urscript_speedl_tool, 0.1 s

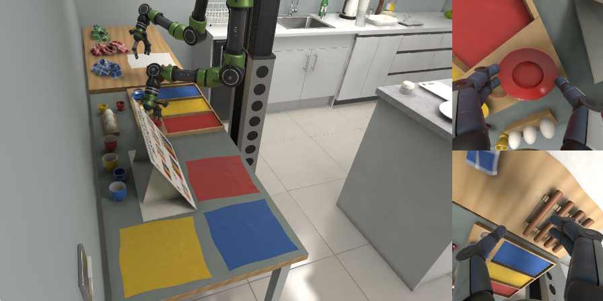R -447 722 1880, 1 100 0, 48 0 88, 70, tips 0 -44 146, 12 43 147, -12 43 147. L -285 827 1291, 0 100 0, -29 0 -96, 87, tips 0 53 145, 12 -51 146, -12 -51 146. Base. Camera 1685, 5 60 80, 100 -8 0

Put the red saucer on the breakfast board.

speedl(in_tool([0.000, 0.000, 0.000, 0.00, 0.00, 0.00]), a=5) # right
rq_move(114) # right
set_thumb([0.000, 0.000, 0.000]) # right
set_index([0.000, 0.000, 0.000]) # right
set_middle([0.000, 0.000, 0.000]) # right
speedl(in_tool([-0.001, 0.005, 0.025, 0.00, 0.00, 0.00]), a=5) # left
rq_move(109) # left
set_thumb([0.000, 0.000, 0.000]) # left
set_index([0.000, 0.000, 0.000]) # left
set_middle([0.000, 0.000, 0.000]) # left
set_base([0.000, 0.000, 0.00])
